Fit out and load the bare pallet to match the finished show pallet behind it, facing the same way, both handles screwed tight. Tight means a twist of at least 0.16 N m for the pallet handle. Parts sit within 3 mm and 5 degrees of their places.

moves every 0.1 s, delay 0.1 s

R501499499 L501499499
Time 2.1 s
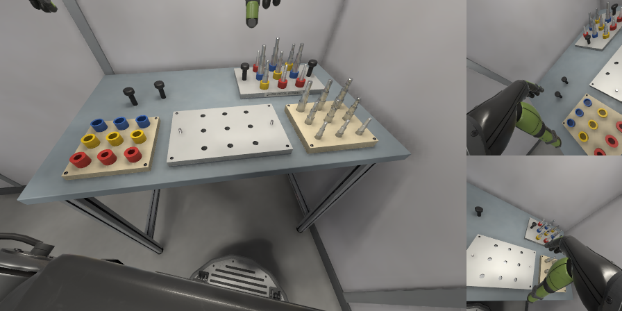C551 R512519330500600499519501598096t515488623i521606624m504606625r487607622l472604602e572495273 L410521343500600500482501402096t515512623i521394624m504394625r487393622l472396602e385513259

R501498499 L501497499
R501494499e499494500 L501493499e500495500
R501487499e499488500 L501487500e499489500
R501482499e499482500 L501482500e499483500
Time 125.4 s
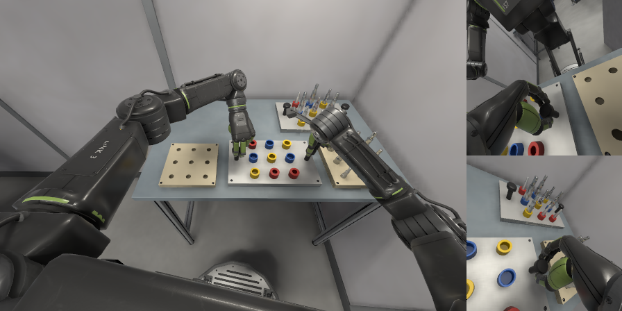C551 R574621350499600501563500578027t516524624i524566626m506566625r490543556l478542551e603597272 L505620352498600500471500596027t514475624i524434626m506433625r490457556l478458551e453564322

R499500498499455500500t500497500i500502500m500502500 L501499499501455499500t500503500i500498500m500498500e450503498
R499500498500446500500t499495500i500504500m500504500 L500499500500446499500t500505500i500496500m500496500
R499499499500444500500t499494500i500506499m500506500r500498502l500499501 L499498500500445499500t500505500i500493500m500495500r500501502l500501501
R499499500500448501500t499498500i500505499m500506499r500498506l501498505e519482490 L498498499500448499500t501503500i500494500r500502506l500500503e450496488
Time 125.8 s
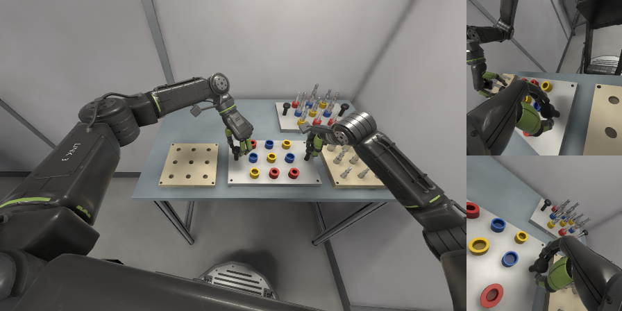C551 R573622349500600499495501600037t515520624i524571626m506571625r490542556l478542551e614593263 L506621352499600500414499551036t514480624i524429626m506429625r490457556l478458551e430566320

R499497500501452501500m500504500r500500505l500498504e516475498 L498498499500452499500t501500500i499497500r500501505l500501504
R500497500501457501500t500502500i500501500m500501500r500500504l501498504e510476504 L498499499500457499500r500501503l501502506e471482491
R501497501501462501500i500499500r500500502l501499504 L499499499501462499500r500500502
R500498500501466501500r500500502l501499504 L499499499501466500500i500501500r500500502
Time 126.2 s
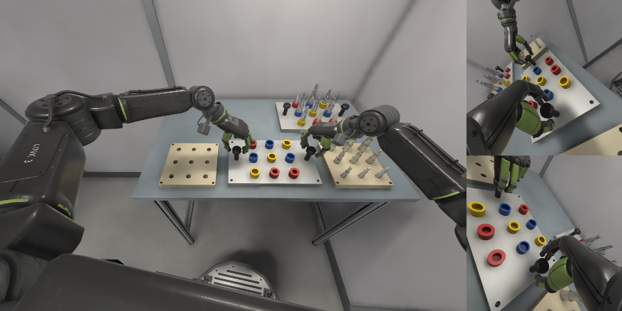C551 R574621350500600499435500576039t515520624i524574625m506574625r490541562l479539556e618584265 L505620353500600501401500489039t515480624i523426626m506427625r490459561l479461557e417558316

R498499500500468501500r500500502l500500503 L499499499500468500500r500500502l500500502
R499499500500468501500r500500502 L499499498499468499500r500500502e498491499
R499498499500468500500r500500502l500500501 L500499498500468499500r500500502
R499498499501468500500 L499499499500468500500r500500502
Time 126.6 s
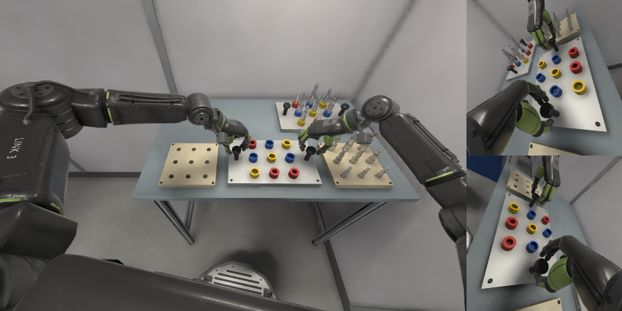C551 R573621350499600499405499532039t515520624i524574625m506574625r490541565l478539559e613583272 L505621352500600501420500439038t515480624i524427626m506427625r490459564l478461559e415553315

R499499499500462500500r500500501 L499498499501465500500
R499499499500454499500r500499501 L500498499501462500500r500501501
R498498499500464500500 L500498500501472499500
R499498499500484500500 L500499500500488499500e502525500
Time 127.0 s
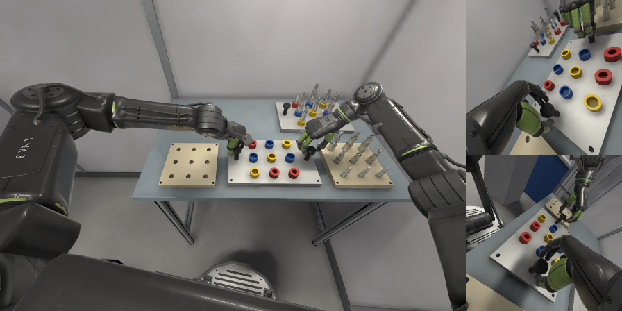C551 R573621350498600499402498482039t515520624i524574625m506574625r490540566l478539559e601578285 L505620352501600502452502412038t515480624i524427626m506427625r490460566l478461559e419556317

L500499499500497500500
R500499498
hold
hold
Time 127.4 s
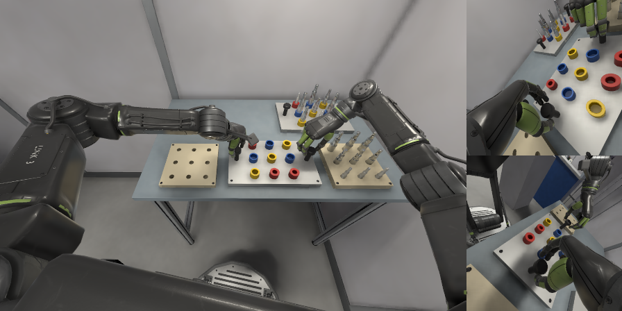C551 R573622350499600499402499479039t515520624i524574625m506574625r490540566l478539559e600577286 L505621352501600502455502411038t515480624i524427626m506427625r490460566l478461559e418562316

L499499499
hold
R500500499
hold
hold
